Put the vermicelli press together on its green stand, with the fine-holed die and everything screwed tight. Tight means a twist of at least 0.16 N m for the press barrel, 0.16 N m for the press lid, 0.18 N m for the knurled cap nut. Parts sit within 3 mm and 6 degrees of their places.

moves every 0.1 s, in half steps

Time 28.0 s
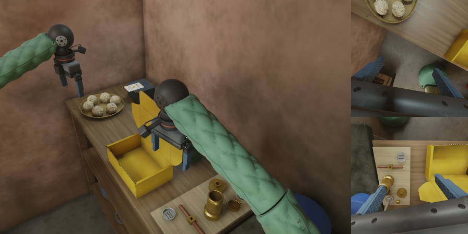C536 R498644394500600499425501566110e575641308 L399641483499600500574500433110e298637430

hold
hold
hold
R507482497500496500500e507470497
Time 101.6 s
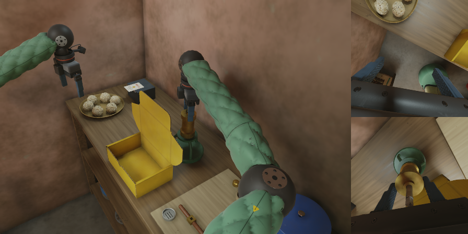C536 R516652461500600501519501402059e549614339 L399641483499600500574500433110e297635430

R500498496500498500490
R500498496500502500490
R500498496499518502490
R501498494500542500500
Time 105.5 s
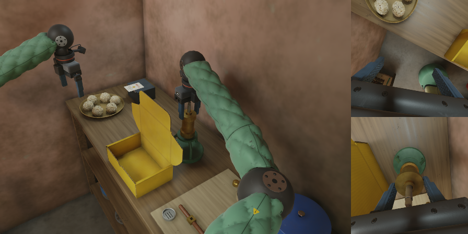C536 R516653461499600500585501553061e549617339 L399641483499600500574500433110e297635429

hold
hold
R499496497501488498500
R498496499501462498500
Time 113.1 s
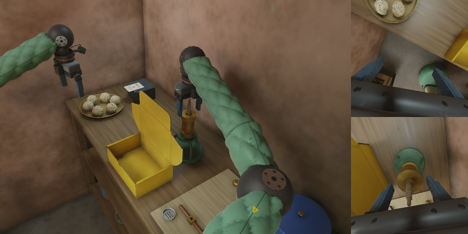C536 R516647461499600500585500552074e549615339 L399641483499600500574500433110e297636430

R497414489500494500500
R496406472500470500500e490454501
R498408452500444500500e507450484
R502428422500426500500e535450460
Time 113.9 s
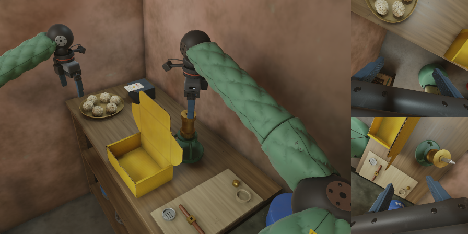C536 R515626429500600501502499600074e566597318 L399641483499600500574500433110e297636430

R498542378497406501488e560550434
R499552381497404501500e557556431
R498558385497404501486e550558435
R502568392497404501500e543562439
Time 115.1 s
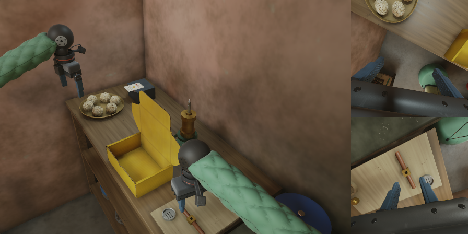C536 R514680376500600501411500455044e591633276 L399641483499600500574500433110e297636430

R500542493500466500500
R502520497500484500500
R501504498
hold
hold
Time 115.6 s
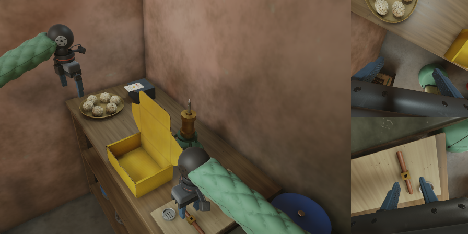C536 R514684375500600501416500445044e591637275 L399641483499600500574500433110e297636430

hold
hold
R501494498
hold
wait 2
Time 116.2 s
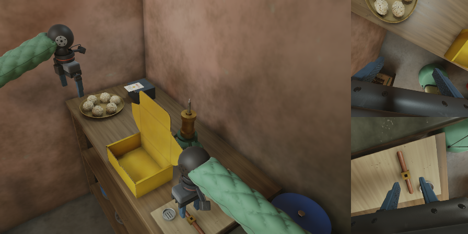C536 R514683375500600501416500445044e591636275 L399641483499600500574500433110e297636430

R507514500500496500500
R515534502498494499493
R513546501
R506550501501498498500
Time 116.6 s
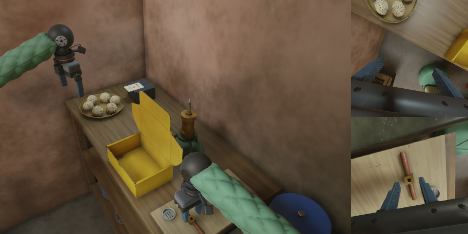C536 R517692376500600500418500443037e591640275 L399641483499600500574500433110e297636430

R503538499
R501520498
R499510497
hold
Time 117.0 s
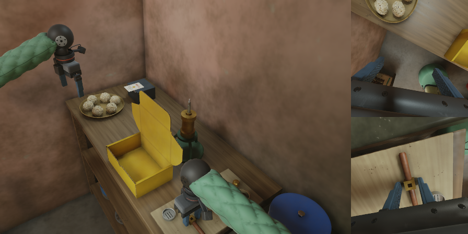C536 R517697376501600500418501442037e591643274 L399641483499600500574500433110e297636430

hold
R501496498500500500463
hold
hold
hold
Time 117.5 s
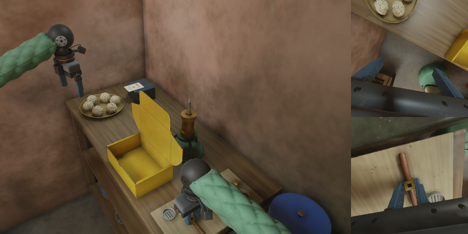C536 R517696376501600500418501442022e591643274 L399641483499600500574500433110e297636430

hold
hold
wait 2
R499476497 L515494498504520498494e514494508
R499452497 L532490498506542494481e518492513
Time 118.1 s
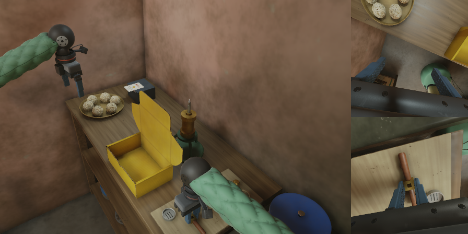C536 R517693377501600500418501442021e591642274 L402641483501600501567500426094e298636430

R501422498e501464510 L550486497508562491500e533504522
R503402499e503452511 L567486498507578488484e548520529
R505380508500498500500 L577480499505584484500e558522532
R501378514 L581480501504586481483e564526533
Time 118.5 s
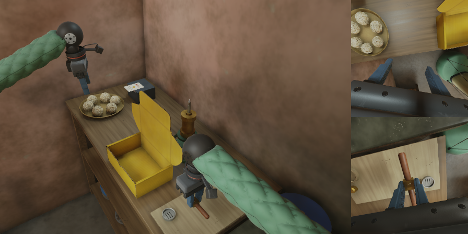C536 R517671378501600500419501442021e591631276 L417638483512599501514500401065e305637434

R499372525 L586482504501586479500e566510534
R499370537 L592480506499586478492e580510538
R501382554500498500500 L598476507495582476500e590510540
R498392571 L604478506491576476500e599500540
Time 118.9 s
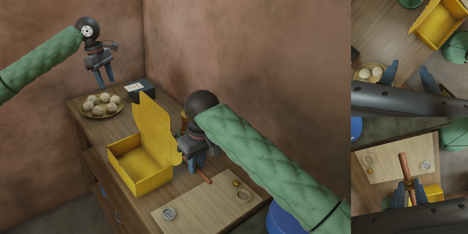C536 R517645388501600500419500441021e588616285 L438634485526596486451500413050e321638442

R496406586 L602476509487564478500e605488539
R495414599e450450589 L601474511484554479500e611482536
R494428613502498501500e442430586 L588478513485538482500e598478528
R492440619e432434590 L570482511488522486500e580482517
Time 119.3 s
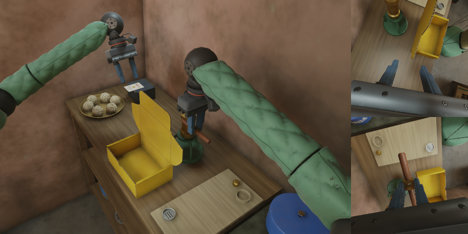C536 R517627412500600499420499440021e578602302 L459630489530589464423500436050e342634449

R492454623e426464598 L546486509490510489500e561494511
R490468627e418486607 L528492503494504494500
R491484629503498499500e411496607 L516496500498502496500
R494496627e405500602
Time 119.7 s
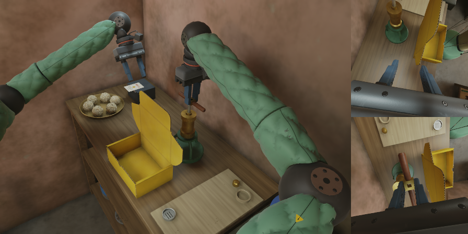C536 R515622441499600499420499439021e561595323 L465630490532585459421500439050e349633450

R500512614e408508592
R501524596e414516582
R502530564
R503530534
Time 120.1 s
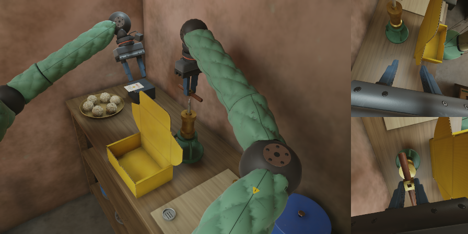C536 R515627460500600500420499440021e546596338 L465630490532586459421501439050e350633450

R503518511 L500494496
R502504501
hold
R499498497
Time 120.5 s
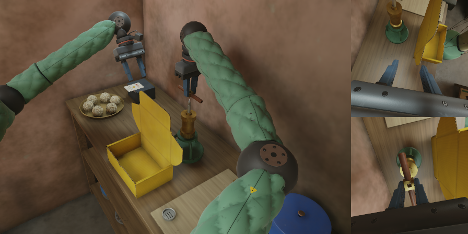C536 R515629461500600500420500439021e545597339 L465629490532586459421501439050e349633450

hold
hold
L500494496
R501498494 L501492494
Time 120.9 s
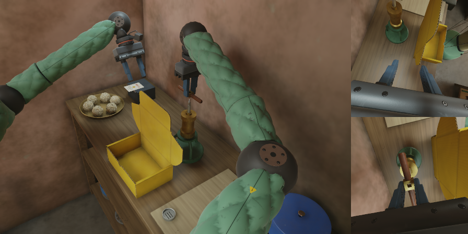C536 R515629461500600500420500439021e545597339 L465629490532586459421501439050e349633450

hold
hold
hold
R501506498501498498500
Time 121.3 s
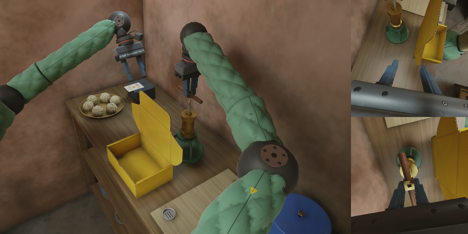C536 R515629461500600500420500439021e546598339 L465629490532586459421501439050e349633450

R503516499
R501520498
R501516498
R499514497
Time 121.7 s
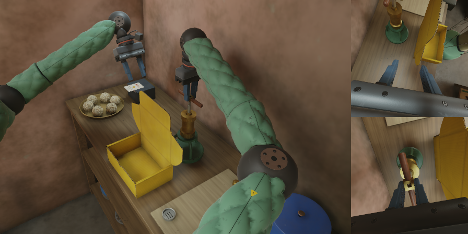C536 R516634461501600501421501439021e546600339 L465629490532586459421500439050e350633450

R500514496
R500516496
R500516496
R499514497
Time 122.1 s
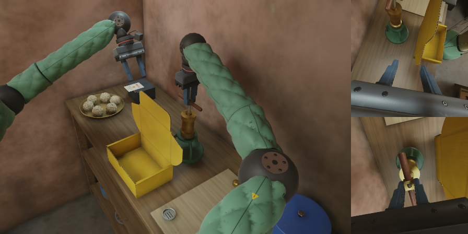C536 R516638461501600501421501439021e547603339 L465629490532586459421501439050e349633450

R501508498
R499502497
R500502496
hold
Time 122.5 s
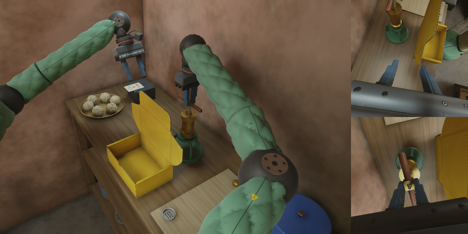C536 R516639461501600501421501439021e547603339 L465629490532586459421501439050e350633450

hold
R500498496
hold
hold
hold
R500496496
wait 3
R500496496500500500515 L502496497
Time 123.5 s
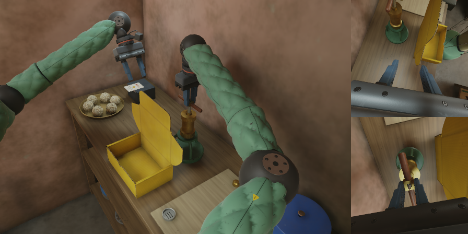C536 R516639461501600501421501439021e548603339 L465629490532586459421501439050e350633450

R500496496500500500513 L511500497497506498500
R500494496 L525504501491514495500
R502480497 L547506500486520492500e570510507
R505462496500502500504 L562508497482520487500e578498509
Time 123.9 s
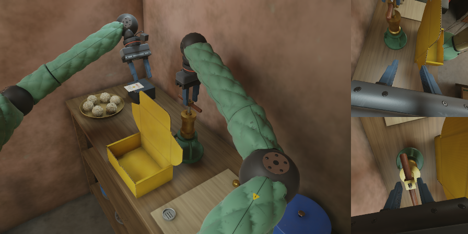C536 R516636461501600501421501439034e548602339 L473631490531580449415500448050e357634451

R511444486500504500500 L577510488477512484500e579502508
R524440472500506500500 L586508477472504484500
R543462451500508500500 L590504465472494481500
R562498430500510500507 L592506459470484480500
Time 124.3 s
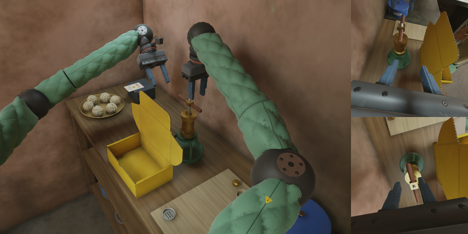C536 R523628453501600501418501443046e552598334 L491633485540563434414501448050e371637452

R574536418500512500500e570534441 L579506456474480482500e535552495
R577560418499512502500e571542435 L565508457479482485491e521542496
R573576420499512502500e566556437 L544514461
R569586423500514500500e560564438 L531520463498496496490
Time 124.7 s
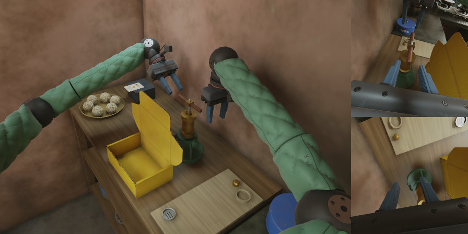C536 R539642436501600501413501451046e569606316 L504637476552551431420500440036e373646451

R570594425500514500500e555562435 L525520466
R568600429499514502500e548560435 L523518469
R563602433499514502500 L517512475
R556600440498512499500 L512506484
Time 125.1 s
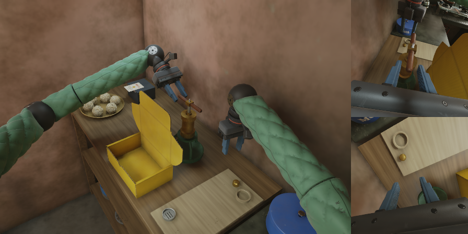C536 R554665421500600500408501461046e582618299 L509641470552551432420501440036e373650450

R546594450500512500500 L505500491
R534584462500510500500e514550473 L500498496500500500464
R520566475500508500500e505540487
R510544487500506500500e498530503
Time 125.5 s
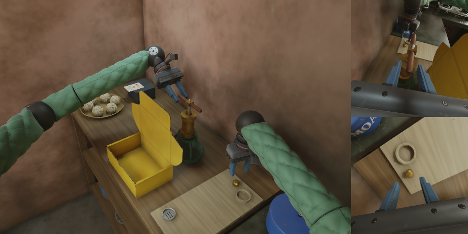C536 R560682414501600500405501468046e586627290 L509641470552551431420500440024e373649450

R503522495e495522509 L498498499
Re494510515 L497498501
hold
R499496497
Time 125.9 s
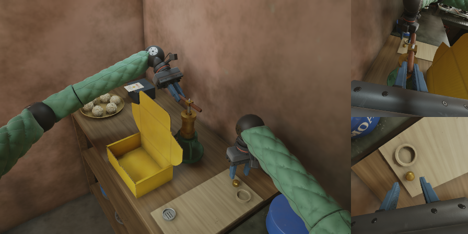C536 R561684414501600500405501468046e586629289 L509641470552550431420500440013e374650450

hold
hold
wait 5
R497514501 L498496499
R496530502500500500494
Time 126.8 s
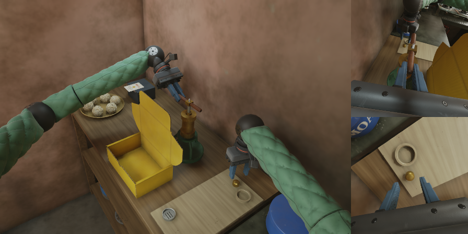C536 R560685414501600500405501468046e586629290 L509641470553550431420500439013e374650450

R496542502
R497544501
R499536497
R499520497
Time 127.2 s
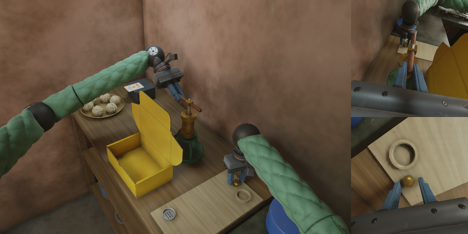C536 R560695415500600500405500468040e585634291 L509641470552550431420500440013e374650450

R499506497
hold
R501496498500500500460
hold
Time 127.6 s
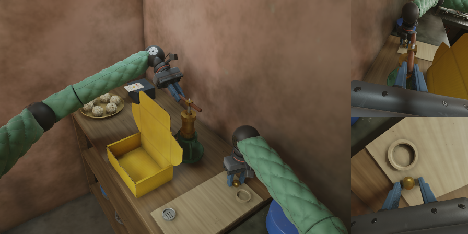C536 R560696415501600500405500468040e585635291 L509641470552550431420500439013e374650450

hold
hold
hold
hold
R500478496502498501500 L497496501
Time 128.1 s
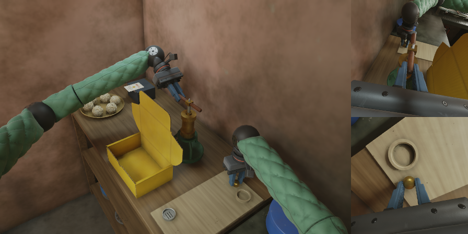C536 R560696415501600500405500468025e585635291 L509641470552550431420500440013e374650450

R499454497502492501500e497482510
R496426502500468500500e493464519
R490406508500442500500
R484392516500420500500
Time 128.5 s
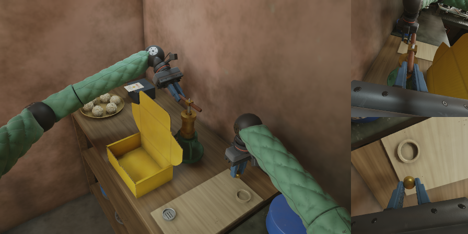C536 R559681416500600501416500446025e585627292 L509641471553550431420500439013e374650450

R476384521500408500500e479452543
R468382530501404498500e473448549
R462384536501400498500e467452555
R455396541500402500500e460462563
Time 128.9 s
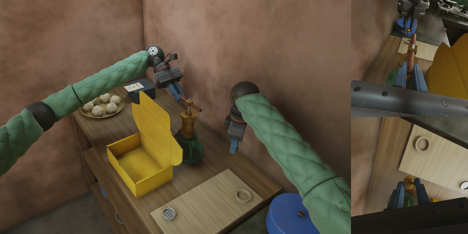C536 R552656423500600501475501403025e581615300 L509641471553550431420501439013e373650450

R449400547500404500500e453462572
R442408554501402498500e444462578
R436416560501402498500e436466585
R429422565500400500500e426472589
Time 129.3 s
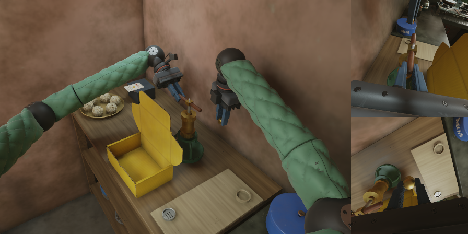C536 R540636435500600500547500412025e570605315 L509641471553550431420500439013e373650450

R424430569502400501500e419472589
R425444572503402499500e413476588
R426456574503404499500e405484593
R435478566500416500500e411496580
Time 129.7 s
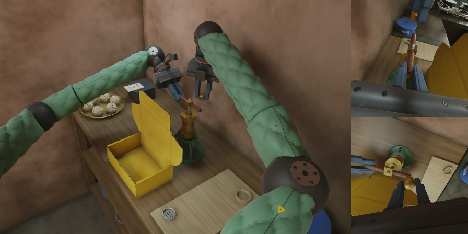C536 R524624453499600500595501469025e553598332 L509641471553550431420500439013e374650450

R452504546500434500500e433510558
R471522525503450499500e460524539
R489528510503466499500e480526523
R497518501502480501500
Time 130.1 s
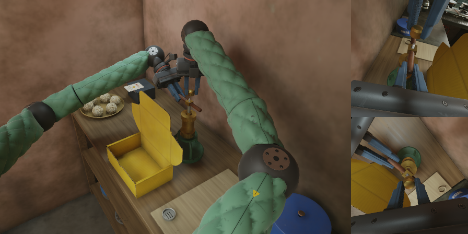C536 R517628460500600500600500508025e546600339 L509641471552550431420500440013e374650450

hold
hold
hold
hold
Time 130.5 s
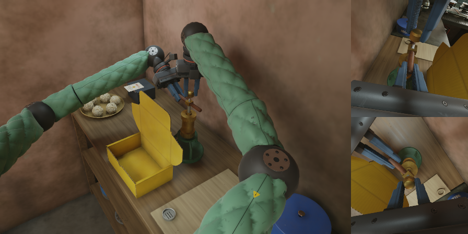C536 R516629460499600500599501511025e546600339 L509641471553550431420500439013e374650450

hold
hold
R500496496
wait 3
R497506498
R493514500
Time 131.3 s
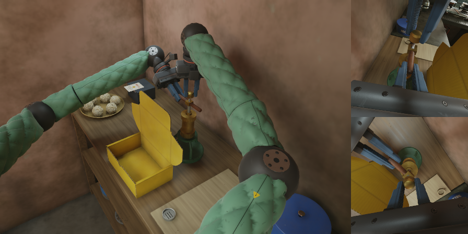C536 R516630461499600500599501511025e546600339 L509641471553550431420500439013e374650450

R496516500 L497496501
R499514497
R502510497
R502508497500504500500
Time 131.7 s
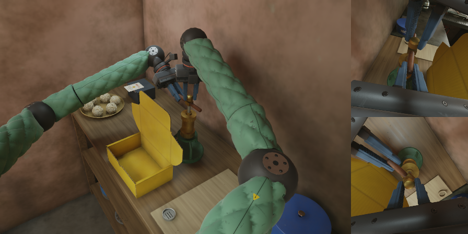C536 R516634461499600500599501511025e547603339 L509641471552550431420500440013e374649450

R499502497500524500500
R499498497500548500500
R498498496500574500500e484500511
R498498496500592500500
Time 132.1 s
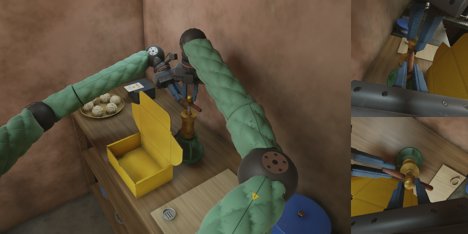C536 R516634461500600500594500467025e546602339 L509641471552550431420500440013e374650450

R497498498500602500500
R498498499499606502500e483508513
R498498499499608502500
R499498497500612500500e485506514
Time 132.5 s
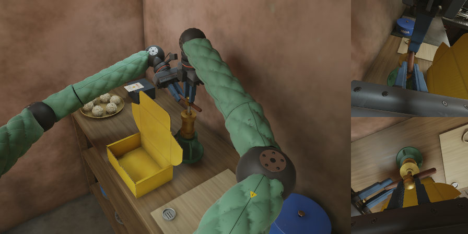C536 R515634461500600500540500408025e546602340 L509641471552550431420500440013e374650450

R499498497502610501500
R499498497502608501500e487504511
R499498497500608500500
R501498498500612500500
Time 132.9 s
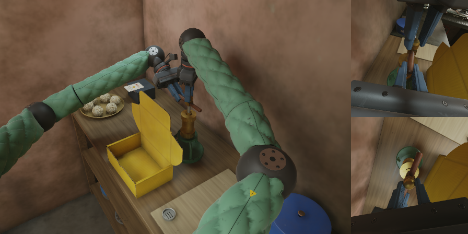C536 R515634462500600500459501409025e545601340 L509641470552550431420500440013e374650450

R501498498500608500500e484508516
R500498496500610500500e486502512
R500498496500612500500
R500498496499608502500e485506510
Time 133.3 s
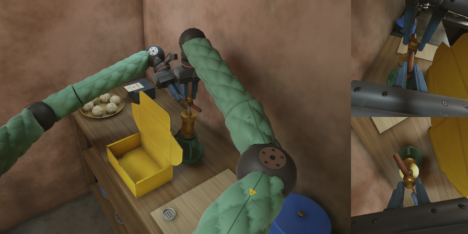C536 R515634462501600500405501470025e545600340 L509641470552550431420500440013e374650450

R499498495499608502500
R499498495499608502500e485508514
R499498495499608502500
R497498493501610503500e486504515
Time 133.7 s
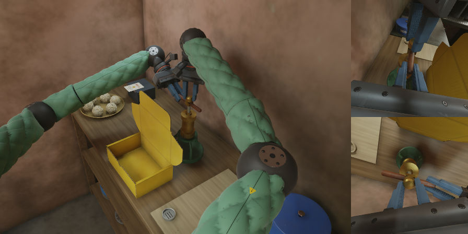C536 R516634462501600500414501550025e545599340 L509641470552550431420500440013e374650450

R496498495501610503500
R496500495501610503500e487504511
R496500495502608501500
R496498495500610500500
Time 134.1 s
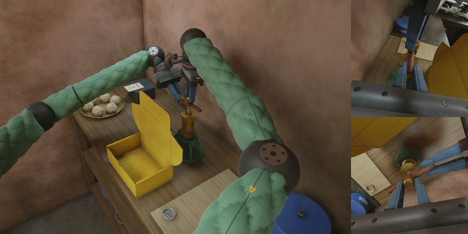C536 R516634462501600499481501598025e545596339 L509641470552550431420500440013e374650450

R496498495501608503500e487506513
R496498495502606501500
R496498495502608501500
R495498497502608501500e487502511
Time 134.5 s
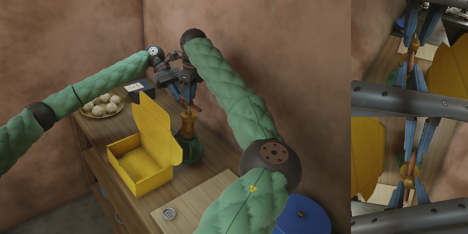C536 R516634461500600499559500581025e546595338 L509641471552550431420500440013e374650450

R497498498502590501500
R497498498500566500500
R497498498502536501500
hold
